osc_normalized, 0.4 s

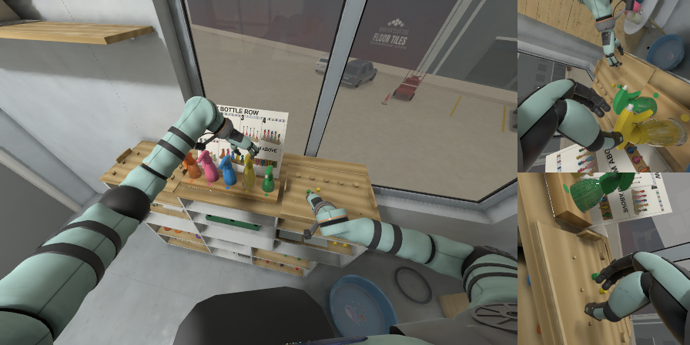R 417 -256 68, 24 -33 -91, 97 18 19, 30, tips 12 18 105, 20 60 105, 5 60 105. L 552 -13 232, 32 -12 -94, 35 94 0, 33, tips 12 -16 104, 17 -62 105, 3 -62 105. Base. Head -6 45. Camera 93 -10 633, 68 -7 -73, -10 -99 0

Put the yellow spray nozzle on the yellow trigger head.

[0.491, -0.320, -0.078, 0.411, 0.227, -0.320, 0.26, 0.000, 0.000, 0.000, 0.000, 0.000, 0.000, 0.000, 0.000, 0.000, 0.002, -0.001, -0.001, 0.000, 0.000, 0.000, 0.17, 0.000, 0.000, 0.000, 0.000, 0.000, 0.000, 0.000, 0.000, 0.000, 0.000, 0.000, 0.000, 0.000, 0.000]
